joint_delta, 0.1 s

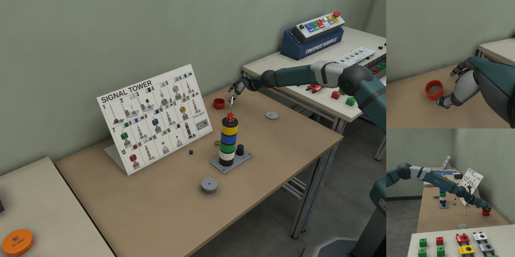R joints 78 57 62 9 55, 259 -790 71, 57 -31 -76, -49 -87 0, 46, tips 15 5 124, 15 89 125, 6 43 74. Torso joints 480. Base. Camera 954 272 827, -34 -72 -61, -91 42 1

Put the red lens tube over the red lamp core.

R498511486503501500t500500500i500499500m501500499 B500500500
